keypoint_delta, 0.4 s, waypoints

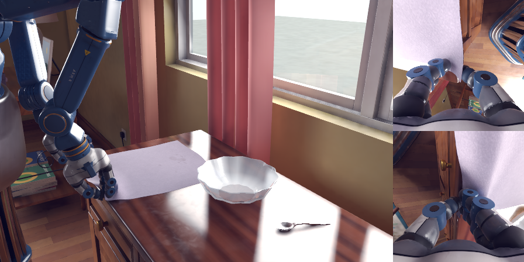R -237 463 812, 31 94 15, 80 -34 50, 0, tips 0 -7 116, 15 10 120, -15 12 120. L -366 468 1020, 29 93 22, -80 36 -47, 21, tips 0 10 116, 15 -21 117, -15 -47 117. Camera 483, 0 35 94, 100 0 0

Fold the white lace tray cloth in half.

R500503499500499499500500499t500507496i500492496m500492496 L503498500502498499489506492t500495497i500504499m500505500
